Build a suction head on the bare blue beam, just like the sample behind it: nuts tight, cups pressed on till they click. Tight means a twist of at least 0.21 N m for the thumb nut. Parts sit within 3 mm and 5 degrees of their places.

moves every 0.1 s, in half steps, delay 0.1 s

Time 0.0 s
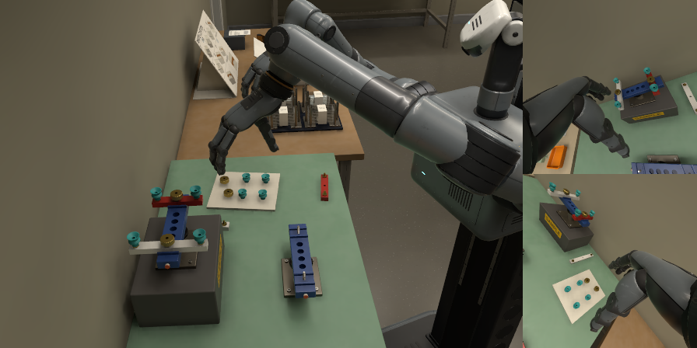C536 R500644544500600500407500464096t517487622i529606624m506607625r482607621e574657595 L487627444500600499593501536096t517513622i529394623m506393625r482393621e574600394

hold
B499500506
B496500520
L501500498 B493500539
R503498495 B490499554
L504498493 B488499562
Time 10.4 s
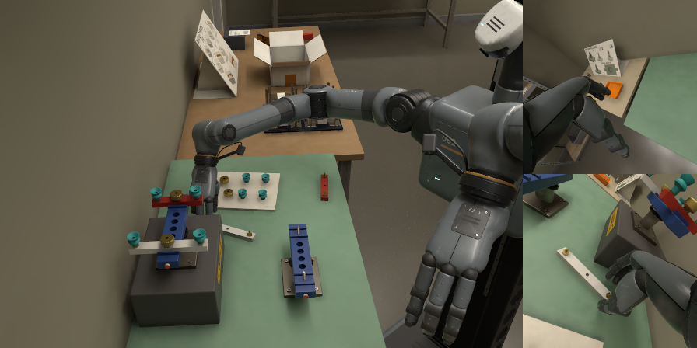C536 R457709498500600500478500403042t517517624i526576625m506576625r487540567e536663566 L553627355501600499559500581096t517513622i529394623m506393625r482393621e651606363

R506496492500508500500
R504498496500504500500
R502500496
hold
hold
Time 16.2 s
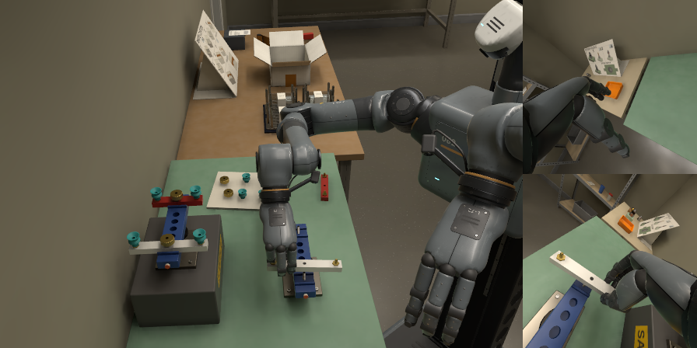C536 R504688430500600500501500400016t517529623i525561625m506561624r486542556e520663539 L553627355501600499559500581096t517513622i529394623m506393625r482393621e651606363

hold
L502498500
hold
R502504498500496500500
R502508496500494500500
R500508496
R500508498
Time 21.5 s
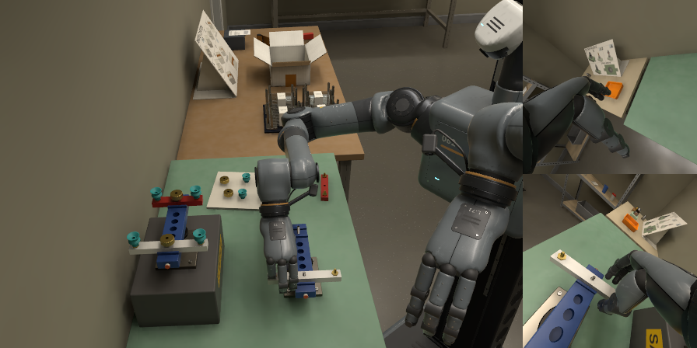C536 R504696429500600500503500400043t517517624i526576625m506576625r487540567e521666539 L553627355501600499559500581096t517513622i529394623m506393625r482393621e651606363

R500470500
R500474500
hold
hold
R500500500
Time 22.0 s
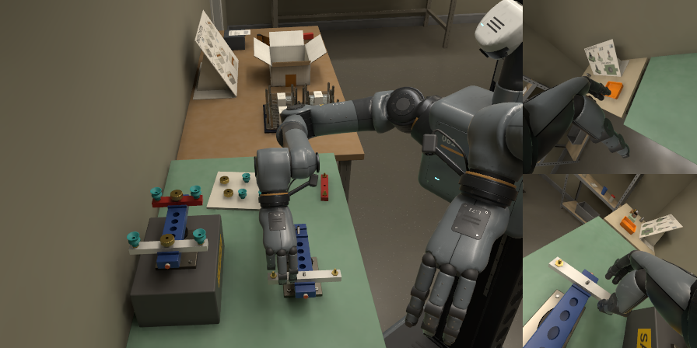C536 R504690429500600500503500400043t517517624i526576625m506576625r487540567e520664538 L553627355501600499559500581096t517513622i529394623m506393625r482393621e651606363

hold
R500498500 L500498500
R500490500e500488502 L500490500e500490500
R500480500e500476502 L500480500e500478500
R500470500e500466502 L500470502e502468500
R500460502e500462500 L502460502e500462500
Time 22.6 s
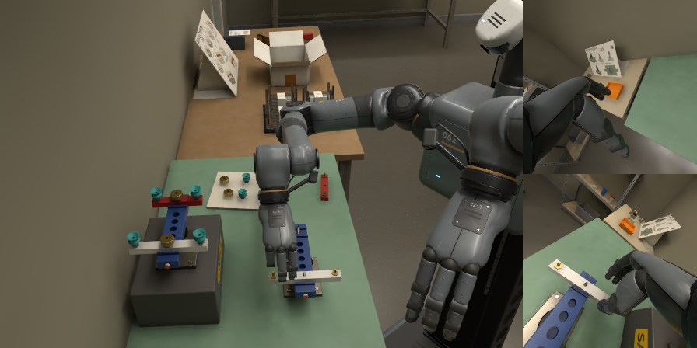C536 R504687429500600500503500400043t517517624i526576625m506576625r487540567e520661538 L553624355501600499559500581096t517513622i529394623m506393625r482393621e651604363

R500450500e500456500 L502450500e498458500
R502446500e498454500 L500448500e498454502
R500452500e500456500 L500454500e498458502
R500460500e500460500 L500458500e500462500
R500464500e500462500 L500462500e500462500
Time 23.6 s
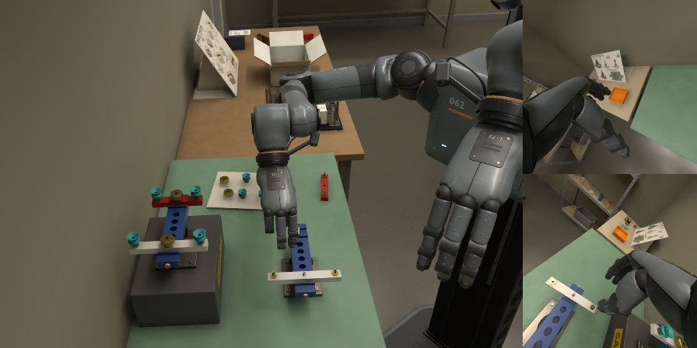C536 R504663429500600500503500400043t517517624i526576625m506576625r487540567e519639538 L553600355501600499559500581096t517513622i529394623m506393625r482393621e650582363

R500460500e500462500 L500460500e500462500
R500462500e500462500 L502460500e500462500
R502464500e502464502 L502464502e502462500
R500464502e502462502 L500464502e502462500
R500462500e500462502 L500462500e500462500
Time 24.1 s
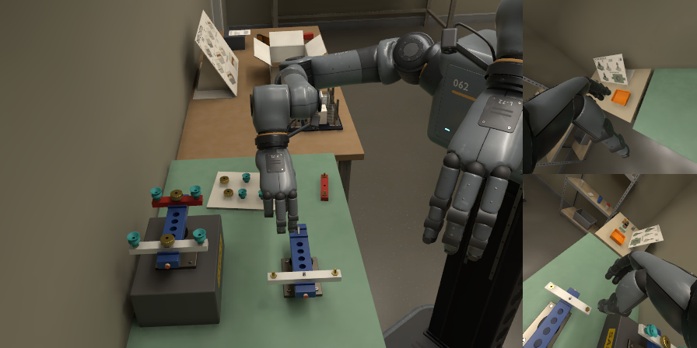C536 R504653429500600500503500400043t517517624i526576625m506576625r487540567e519629538 L553590355501600499558500581096t517513622i529394623m506393625r482393621e651572363

R500462500e500462500 L500462500e500462500
R500462500e500462500 L500462500e500462500
R500460500e500462500 L500460500e500462500
R500462500e500462500 L500462500e500462500
R500462500e500462502 L500464500e502462498
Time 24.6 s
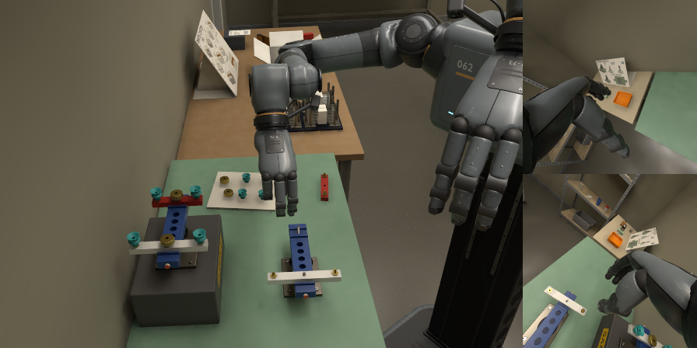C536 R504643429500600500503500400043t517517624i526576625m506576625r487540567e519618538 L553579355501600499558500581096t517513622i529394623m506393625r482393621e650561363

R500470500e502462502 L500470500e504462498
R502478500e502472502 L500478500e504470498
Re502490502 L502490500
hold
hold
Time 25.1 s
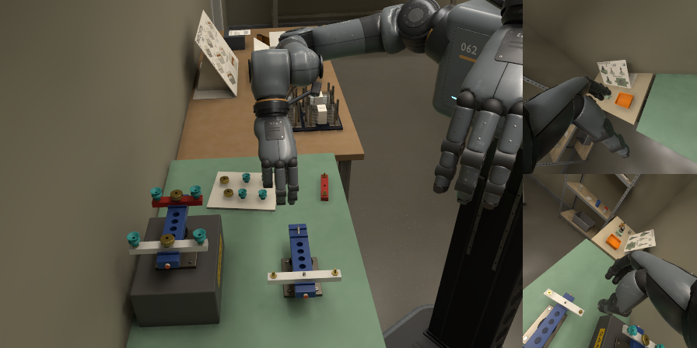C536 R504637429500600500503500400043t517517624i526576625m506576625r487540567e520610538 L553574355501600499559501581096t517513622i529394623m506393625r482393621e651553363

hold
hold
L500498502
B496500493
B488500479
R500498504 B481501467
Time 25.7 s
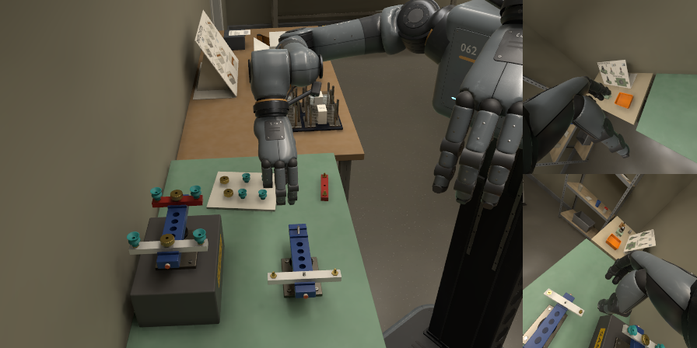C536 R504637430500600500503500400043t517517624i526576625m506576625r487540567e520611539 L552574355501600499559500581096t517513622i529394623m506393625r482393621e651553363

L505494512 B481501466
B488500480
L500498500
hold
R494506483
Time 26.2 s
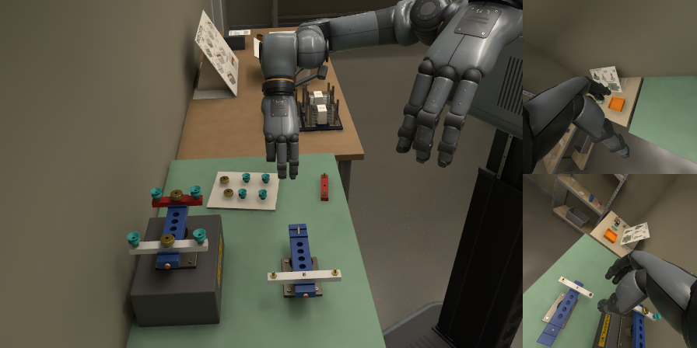C536 R507636448500600499494499400043t517517624i526576625m506576625r487540567e532611553 L549572370500600498566501575096t517513622i529394623m506393625r482393621e646553366

hold
hold
hold
hold
hold
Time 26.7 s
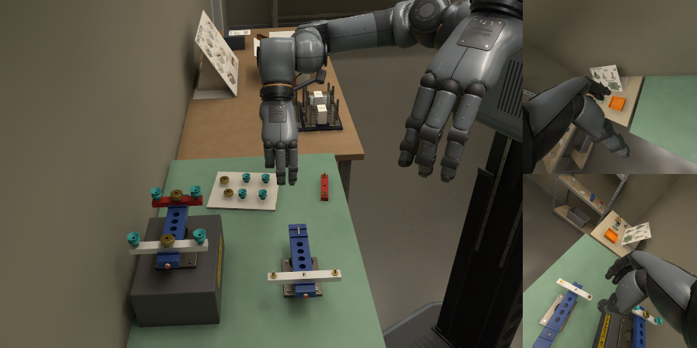C536 R506637445500600500495500400043t517517624i526576625m506576625r487540567e531611552 L548574367500600499565500576096t517513622i529394623m506393625r482393621e647553366

hold
R503506506500490500500
R511510525500478500500
R518516548500470500500
R524524564500464500500
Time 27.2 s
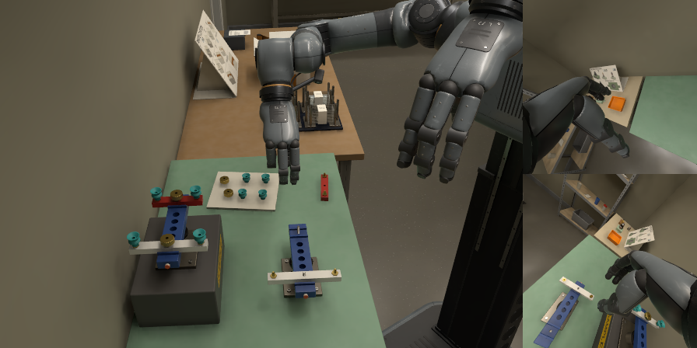C536 R507638447500600500502500400043t517517624i526576625m506576625r487540567e532611554 L548574366501600499565500576096t517513622i529394623m506393625r482393621e646553366

R527536571500462500500
R527544573500462500500
R529546573500462498500
R529548575502462498500
R529548575502460500500
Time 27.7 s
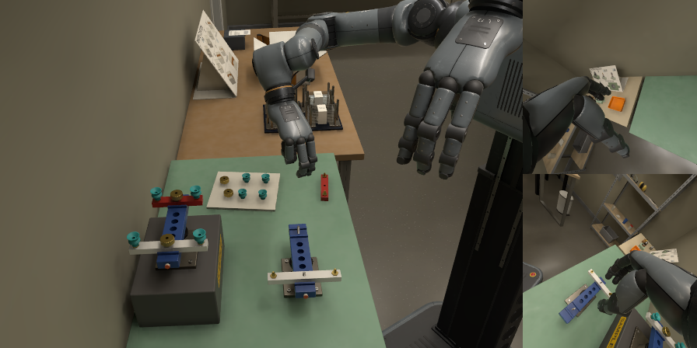C536 R514648466500600499536499407043t517517624i526576625m506576625r487540567e540610568 L548574367500600499565500576096t517513622i529394623m506393625r482393621e646553366

R529550575502460500500
R529552575502462500500
R527552573502462498500
R527552571502462498500
R527554569500462500500
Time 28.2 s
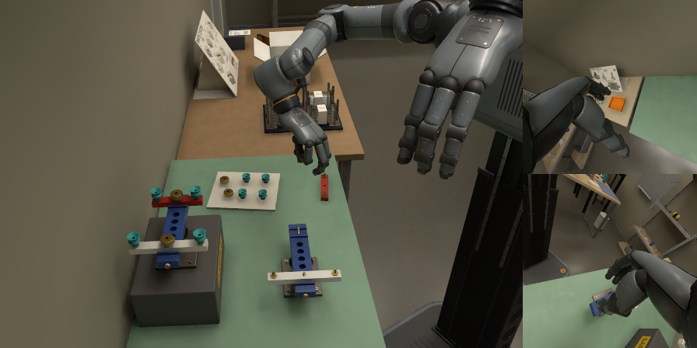C536 R522662486500600500567500426043t517517624i526576625m506576625r487540567e548609577 L548574367500600499565500576096t517513622i529394623m506393625r482393621e646553366

R527556569500462500500e521488522
R527558569502462500500
R526560567502462500500
R526560565500462500500
R524562564500462500500
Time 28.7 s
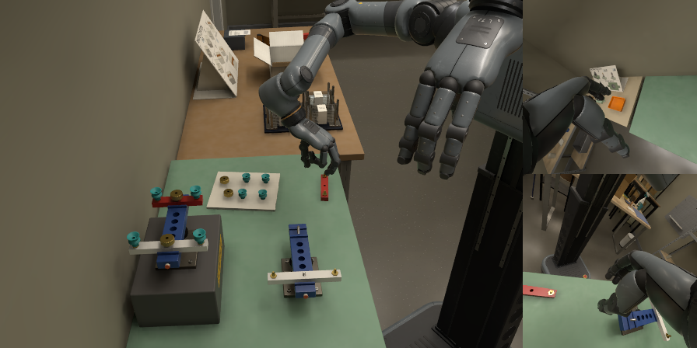C536 R529677505500600500589500454043t517517624i526576625m506576625r487540567e554607582 L548574367500600499565500576096t517513622i529394623m506393625r482393621e646553366

R523566560502462500500
R523570554502464500500
R520572550500470500500
R515570540500484500500
R514564529
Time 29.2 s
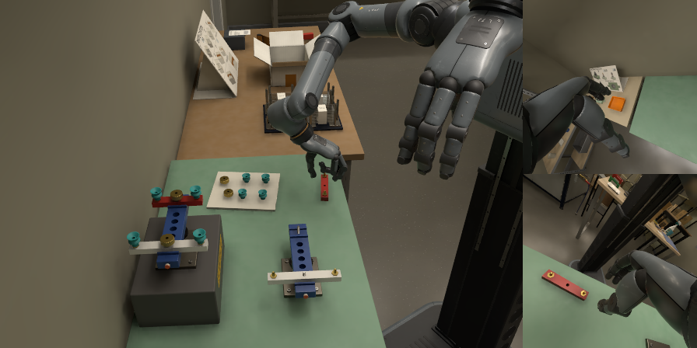C536 R535696521501600500599499487043t517517624i526576625m506576625r487540567e558611584 L548574367500600499565500576096t517513622i529394623m506393625r482393621e646553366

R508550517
R503536508500500502500
R500520502
R500508500
R500502500
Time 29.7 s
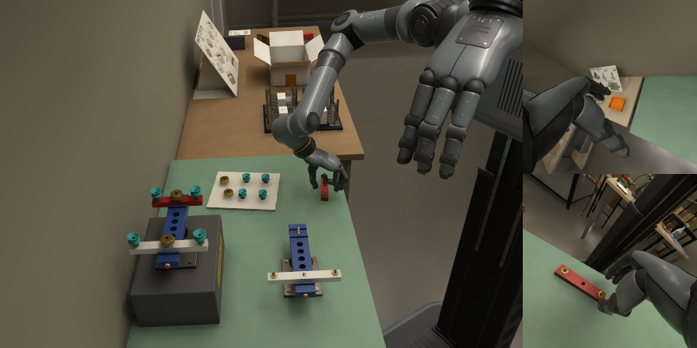C536 R537708525500600500599500489043t517517624i526576625m506576625r487540567e560617583 L548574367500600499565500576096t517513622i529394623m506393625r482393621e646553366

hold
hold
hold
R500500500
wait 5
R502500498
hold
R500500500
hold
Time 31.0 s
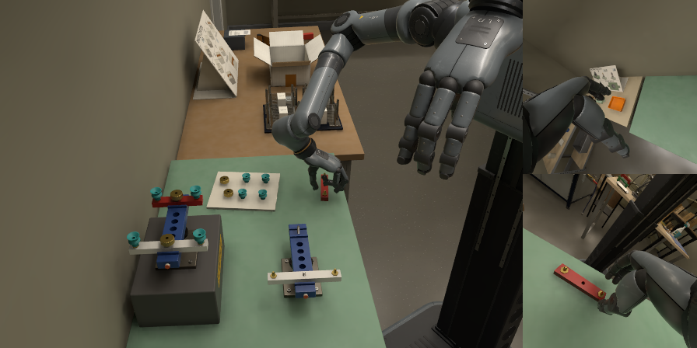C536 R537709525500600500599500489043t517517624i526576625m506576625r487540567e560617583 L548574367500600499565500576096t517513622i529394623m506393625r482393621e646553366

R500502502t500503500i500496500m500497500
R498518502t500505500i499494500m500495500
R499532504t500505500i499494500m500495500
R499532504t500505500i499493500m500495500
R500526502t500504500i499493500m500495500
R500516500t500504500i499493500m500495500
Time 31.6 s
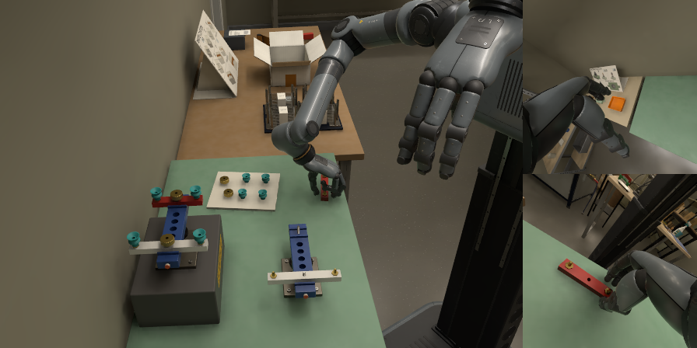C536 R537715526500600500599500489030t517522624i525568625m506570625r487540567e560620582 L548574367500600499565500576096t517513622i529394623m506393625r482393621e646553366

R500510500t500504500i499493500m500495500
Rt500505500i499493499m500495500
Rt500505500i499493499m500495500
R500504500t500500499i500498499m500495500
Rt500500499m500495500
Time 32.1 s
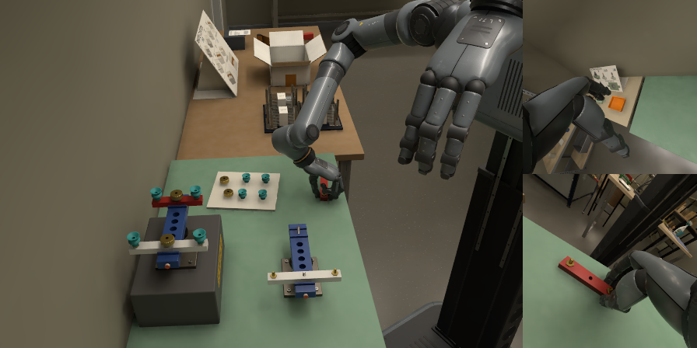C536 R537716526500600500599500489019t517526624i525561625m506562625r487540567e560622581 L548574367500600499565500576096t517513622i529394623m506393625r482393621e646553366

Rt500503499i500497499m500499499
Rt501515497i499491498m500496498r500500499
Rt503527492i499486495m500491495r500500497
Rt504533488i499482493m500486493
R498502500r500500497
R498494500500504500500r500500497
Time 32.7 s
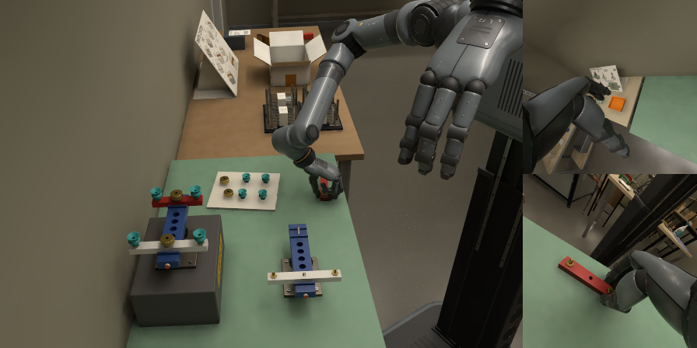C536 R537717526500600500599500489016t516528623i525560625m506561624r487540564e560622581 L548574367500600499565500576096t517513622i529394623m506393625r482393621e646553366

R498482496500510500500r500500497
R492460485500530500500r500500497
R485442474500548500500
R474432455500558500500r500501497
R466430440500562500500
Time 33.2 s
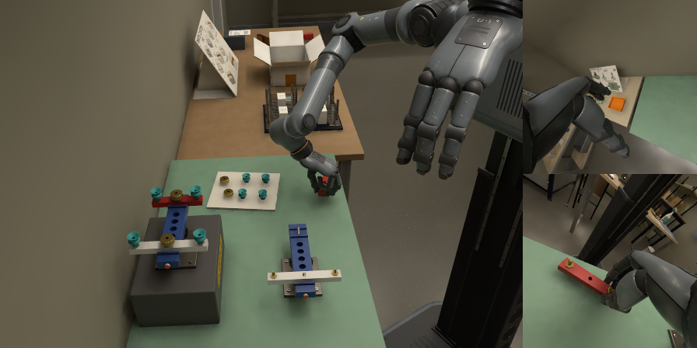C536 R535709523500600500595500468016t516528623i525560625m506561624r487540560e561617584 L548574367501600499565500576096t517513622i529394623m506393625r482393621e646553366

R459434428500562498500e490480501
R454442419500562498500r500501498
R449448414500562500500
R449454412500562500500
R449460410500564500500
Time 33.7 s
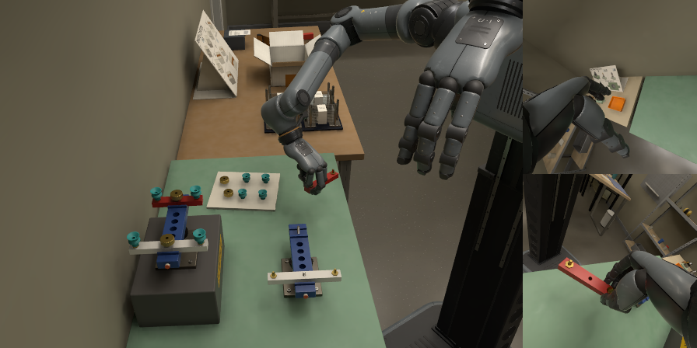C536 R523692503500600501561500421016t516528623i525560625m506561624r487542557e559614584 L548574367501600499565500576096t517513622i529394623m506393625r482393621e646553366

R448466406498564500500
R446474406498562502500
R446480406500556502500
R453490415500536502500
R461500428498516502500
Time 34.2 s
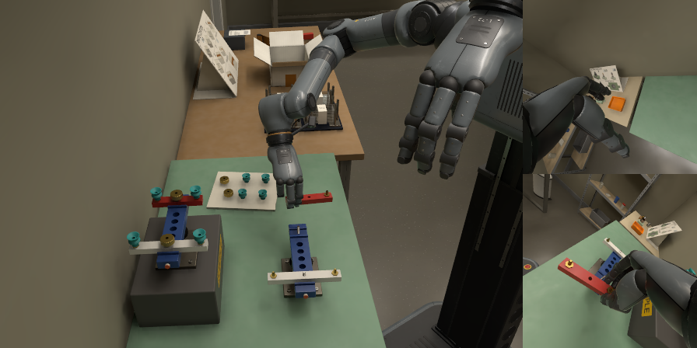C536 R509684478501600501508501400016t516528623i525560625m506561624r486542556e552621575 L548574367500600499565501576096t517513622i529394623m506393625r482393621e646553366

R472510451
R482518470
R492520487
R498514496
R502510502
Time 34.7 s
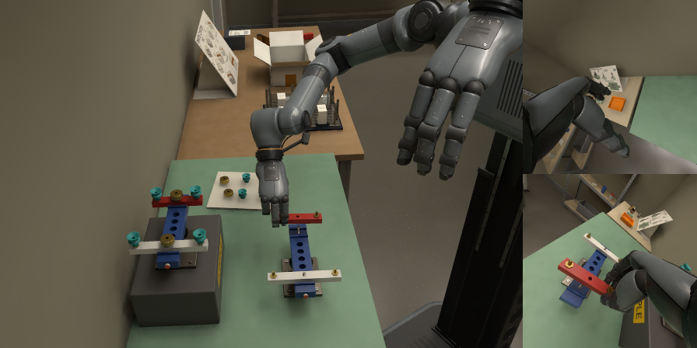C536 R502687466500600500501500400016t516528623i525560625m506561624r486542556e547628565 L548574367501600499565500576096t517513622i529394623m506393625r482393621e646553366

R502506502
R500502500
hold
hold
R500500500
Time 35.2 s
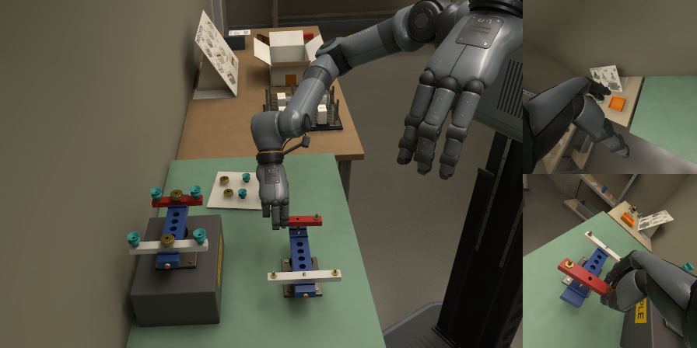C536 R502688466500600500501500400016t516528623i525560625m506561624r486542556e547629565 L548574367501600499565500576096t517513622i529394623m506393625r482393621e646553366

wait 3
R502502502
R504506503
R504508503
R502508500
R500510500
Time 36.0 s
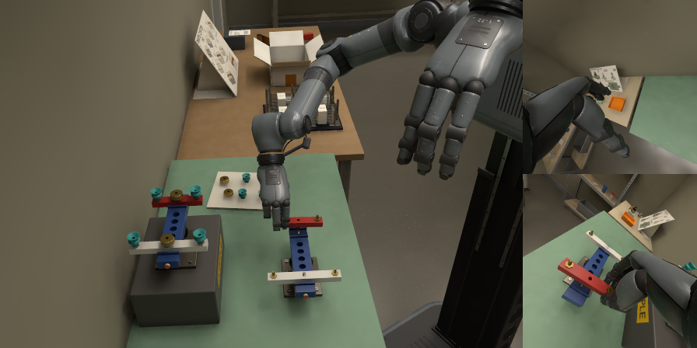C536 R503690467500600500501500400016t516528623i525560625m506561624r486542556e548629565 L548574367501600499565500576096t517513622i529394623m506393625r482393621e646553366

R500510500t506531488r500501500
R502510500
R502508500
R502506500
hold
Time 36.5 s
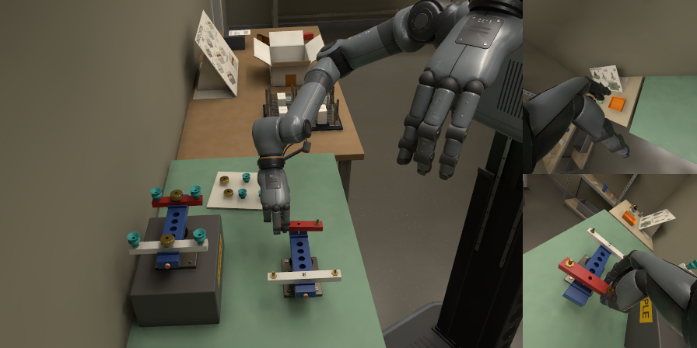C536 R503693467500600500501500400016t517528623i525560625m506560624r486543556e548630565 L548574367501600499565500576096t517513622i529394623m506393625r482393621e646553366

R500500500
hold
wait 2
R500508500
R500516500
R502518500500500498500
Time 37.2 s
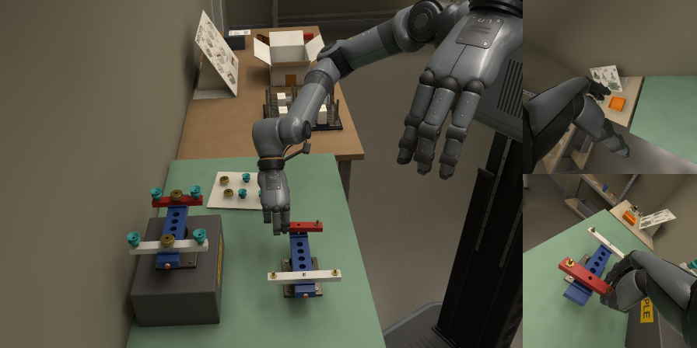C536 R503694467500600500501500400016t517528623i525560625m506560624r486543556e548631564 L548574367500600499565500576096t517513622i529394623m506393625r482393621e646553366

R500512500
R500508500
R500508500
hold
R502502500
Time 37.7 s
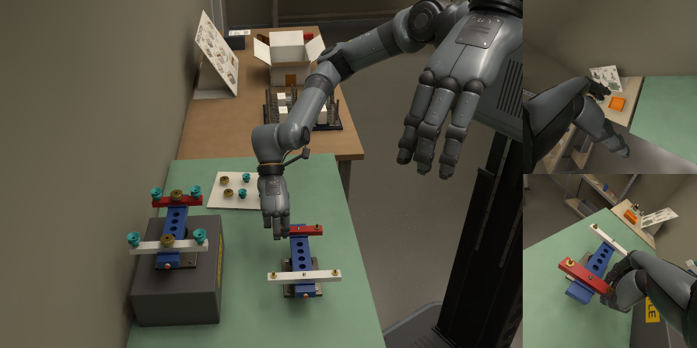C536 R503697467500600500501500400016t517528623i525560625m506560624r486543556e548632563 L548574367501600499565500576096t517513622i529394623m506393625r482393621e646553366

hold
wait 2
Rt502516496i499491497m500493498
Rt500499500i500499500m500499500
Ri500501500m500501500
Rt500499500i500502500m500502500
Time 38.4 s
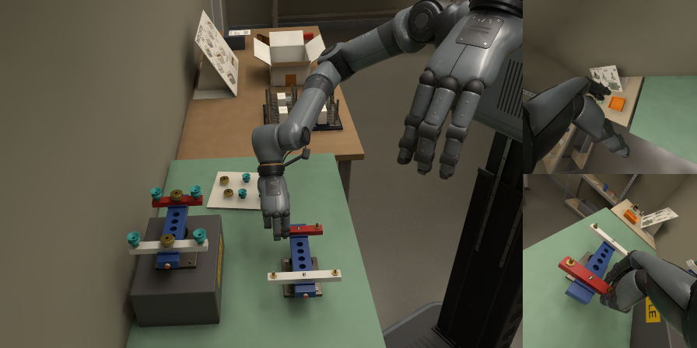C536 R503697467500600500501500400017t517527624i525561625m506561625r486543556e548632563 L548574367500600499565500576096t517513622i529394623m506393625r482393621e646553366

Rt500499500i500502500
Rt500498500i500503500m500503500
Rt501493500i501510500m500508500r500498504
Rt500490500i501514500m500513500r500497506
Rt500493500r500497507
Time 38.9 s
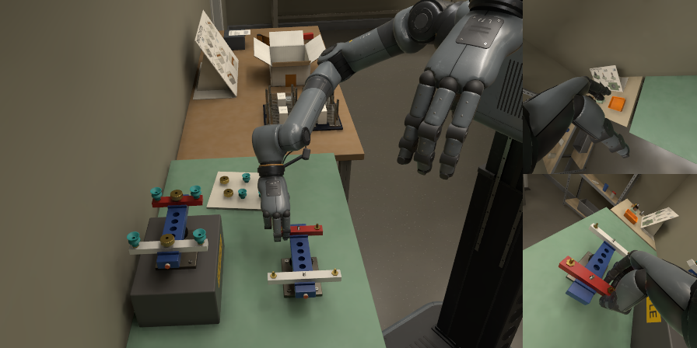C536 R503698467501600500501500400026t517523624i525566625m506565624r486543557e548632563 L548574367500600499565500576096t517513622i529394623m506393625r482393621e646553366

Rt500497500r500499506
Ri500501499r500500504
Rm500501500
Rr500500501
Rr500500501
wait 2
R500498500
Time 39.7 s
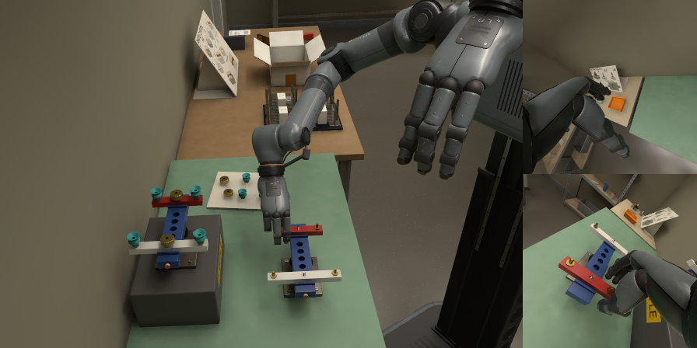C536 R503698467500600500501500400043t517517624i526576624m506576625r487540567e548632563 L548574367500600499565500576096t517513622i529394623m506393625r482393621e646553366

hold
R500494500
R500486500
R497470504500506500500
R492454513500516500500
R486448530500526500500
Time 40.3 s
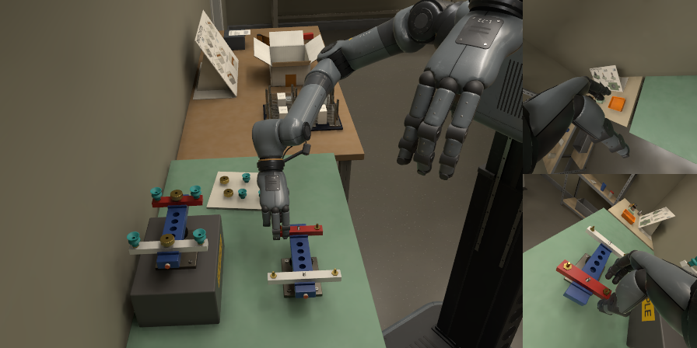C536 R502693467500600500498500400043t517517624i526576624m506577625r487540567e548631564 L548574367501600499565500576096t517513622i529394623m506393625r482393621e646553366

R474450550500534500500
R462464567502536500500
R453484580502536500500
R448502587500536500500
R447514589500536500500
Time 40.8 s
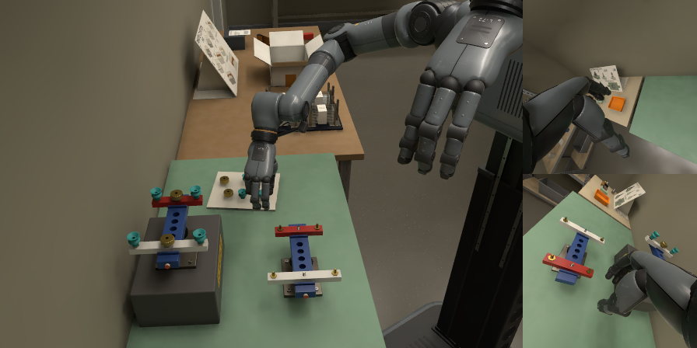C536 R493683484500600500466500406043t517517624i526576624m506577625r487540567e553623576 L548574367500600499565500576096t517513622i529394623m506393625r482393621e646553366

R448520589500536500500
R449524589502536500500
R448530589502536500500
R450534585500536500500
R450538583500536502500
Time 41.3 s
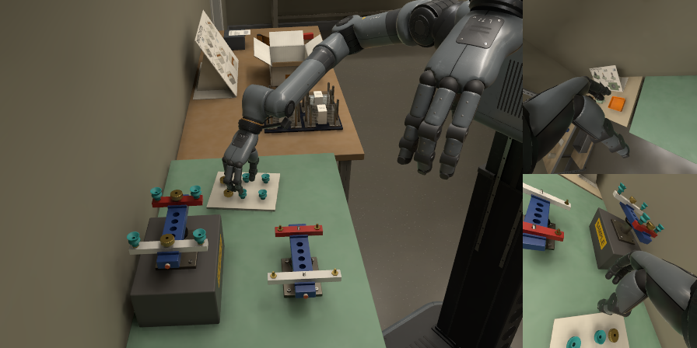C536 R479690508501600500436500423043t517517624i526576624m506577625r487540567e560619582 L548574367500600499565500576096t517513622i529394623m506393625r482393621e646553366

R454544582502536502500
R459548574502528500500
R465548559
R475542541
R485534526500500502500
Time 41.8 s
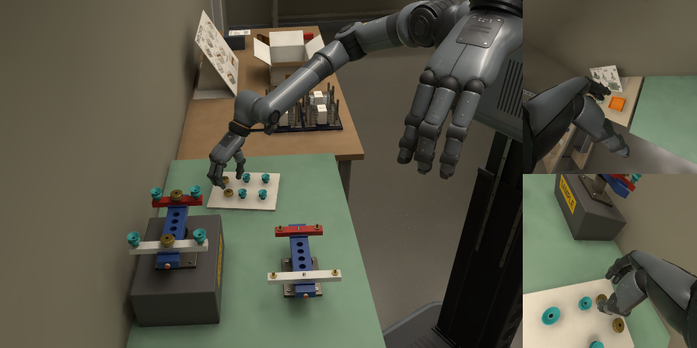C536 R468702528501600500421501439043t517517624i526576624m506577625r487540567e562624582 L548574367500600499565500576096t517513622i529394623m506393625r482393621e646553366

R493524511
R500514504
hold
R500500500
hold
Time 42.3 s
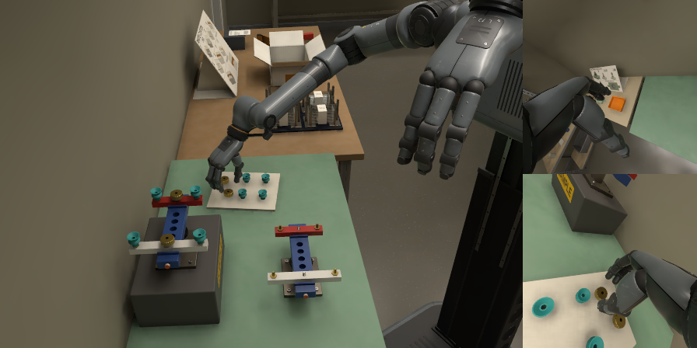C536 R467706530500600500421500439043t517517624i526576624m506577625r487540567e561626580 L548574367500600499565500576096t517513622i529394623m506393625r482393621e646553366

hold
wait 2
R500516500t500503500i500498500m500497500
R500532500t500505500i500496500m500495500
R502532500t500505500m500495500
R500524500t500505500i500496500m500495500
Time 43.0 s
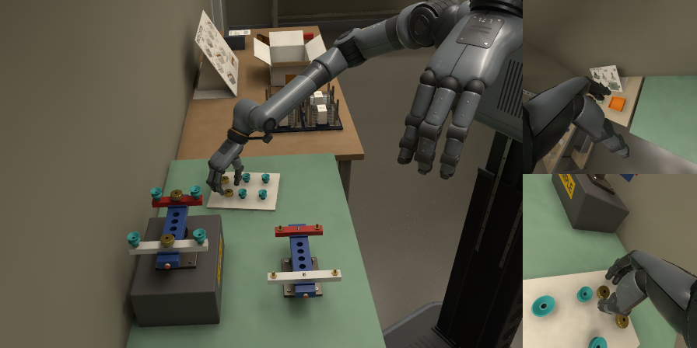C536 R466710530500600500421500439039t517519624i526575624m506574625r487540567e561628578 L548574367500600499565500576096t517513622i529394623m506393625r482393621e646553366

R500516500t500504500i500496500m500495500
R500510500t500504500i500496500m500495500
R500504500t500504500i500496500m500495500
Rt500505500i500496500m500495500
Rt500505500i500496500m500495500
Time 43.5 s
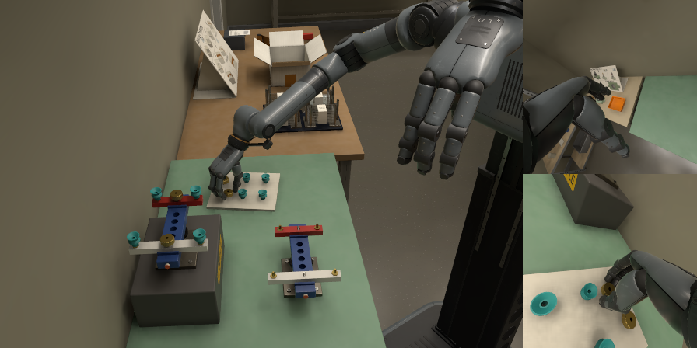C536 R466714530500600500421500439026t517525624i525568624m506567625r487540567e561630577 L548574367500600499565500576096t517513622i529394623m506393625r482393621e646553366

Rt500500499i500496501m500500499
Ri500496500m500500499
Ri500495500
Rt501513497i500496498m500494498r500500499
Rt502523494i499492497m500489496r500500497
